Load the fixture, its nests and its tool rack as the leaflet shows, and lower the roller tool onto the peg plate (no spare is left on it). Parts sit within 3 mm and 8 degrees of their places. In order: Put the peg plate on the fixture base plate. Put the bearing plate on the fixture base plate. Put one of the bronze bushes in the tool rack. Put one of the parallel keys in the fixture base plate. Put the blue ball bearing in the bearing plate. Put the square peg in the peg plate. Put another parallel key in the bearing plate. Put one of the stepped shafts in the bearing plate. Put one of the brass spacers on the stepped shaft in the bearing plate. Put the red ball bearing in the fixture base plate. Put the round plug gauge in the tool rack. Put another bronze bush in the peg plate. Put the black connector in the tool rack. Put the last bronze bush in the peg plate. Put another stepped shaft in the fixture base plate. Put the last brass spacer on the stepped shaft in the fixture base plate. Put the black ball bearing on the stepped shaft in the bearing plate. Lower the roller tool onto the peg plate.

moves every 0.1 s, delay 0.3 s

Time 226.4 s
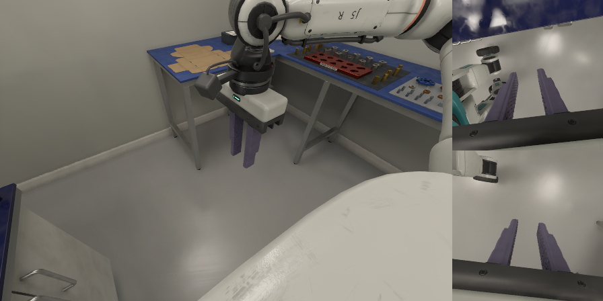C545 R505581322500600499441500581035e580514328 L408581253500600501445499583035e375522186 E466546

B556503555
B550502549
B543501542
B535501535
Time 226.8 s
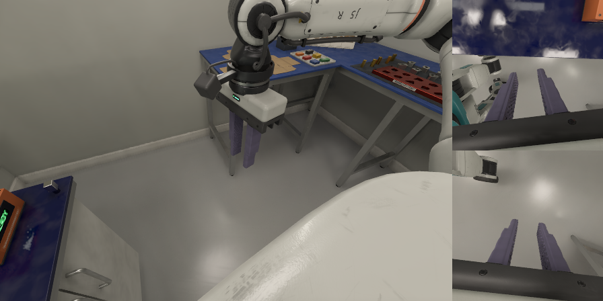C545 R505581322500600499441501581035e580514328 L409581253500600501445499583035e375522186 E466546

L500499500 B526501526
B516501516
R502499499 L501499500 B507500507
B501500505
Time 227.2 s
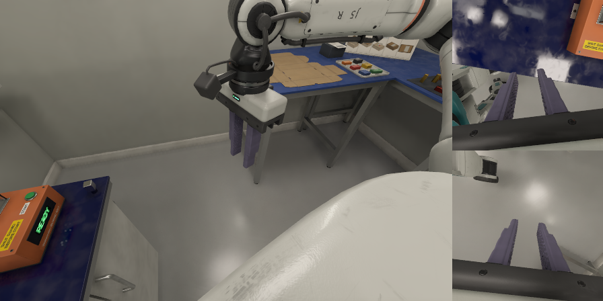C545 R505581322500600499441501581035e580514328 L409581253500600501445500583035e375522186 E466546

B499500510
B500500519
B500500528
R499501500 B500500535
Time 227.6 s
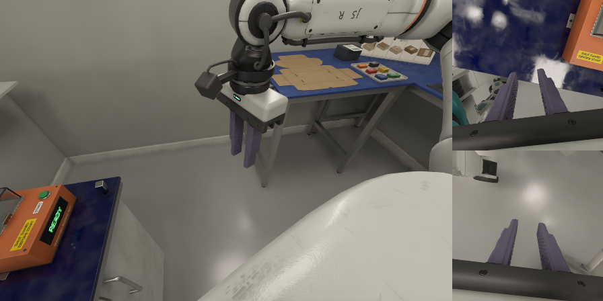C545 R505581322500600499441501581035e580514328 L408581253500600501445499583035e375522187 E466546

L500500499 B501499542
B501499550
R499500500 B500500556
B500501562
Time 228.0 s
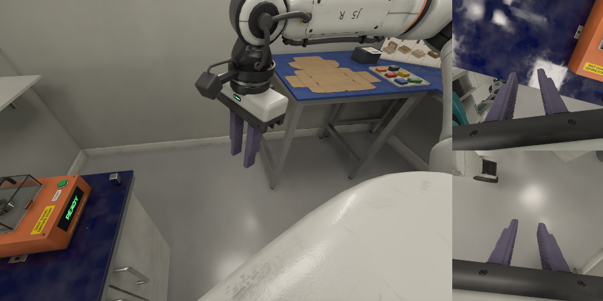C545 R505581322500600499441500581035e580514328 L408581253500600501445499583035e375522187 E466546

B500500567
L500500499 B500500571
R500500501 B500500574
B500500577
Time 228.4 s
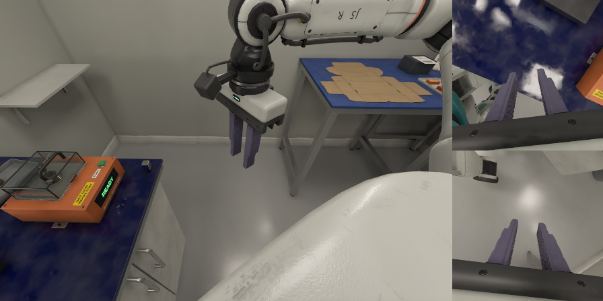C544 R505581322500600499441500581035e580514329 L408581253500600501445499583035e375522187 E466546

B500500580
B500500581
B500500581
B500500580
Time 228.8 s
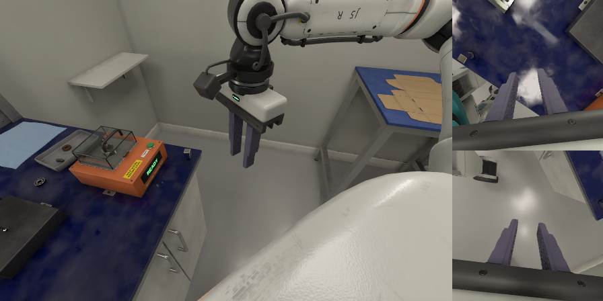C544 R505581322500600499441501581035e580514329 L408581253500600501445499583035e375523186 E466546

B500500579
B500500577
B500500574
B500500570
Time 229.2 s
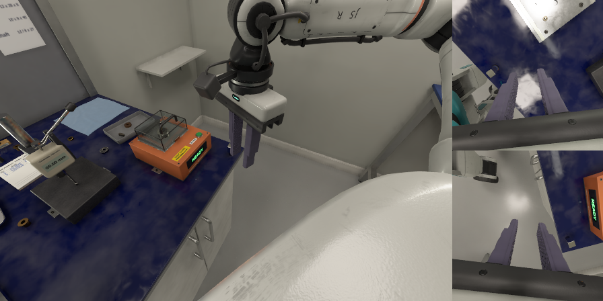C544 R505581322500600499441501581035e580514329 L408581253500600501445499583035e375523186 E466546

B500500565
B500500559
B500500553
B500500547
